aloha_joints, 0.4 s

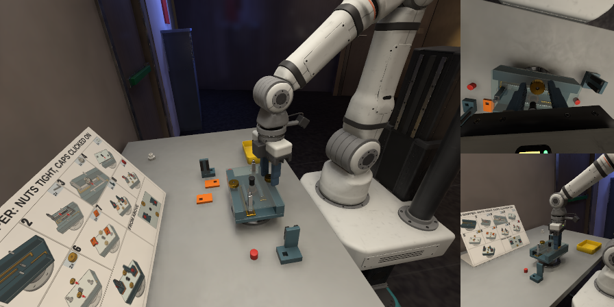R joints -10 -12 139 0 53 -5, 329 49 114, 0 0 -100, -27 96 0, 39. Torso joints 380. Base. Camera 481 508 474, -9 -86 -51, -99 14 -6
[-0.181, -0.205, 2.421, 0.001, 0.927, -0.094, 0.36, 0.380, 0.000, 0.000, 0.000]

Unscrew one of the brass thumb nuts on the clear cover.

[-0.181, -0.207, 2.421, 0.001, 0.929, 0.868, 0.36, 0.380, 0.000, 0.000, 0.000]
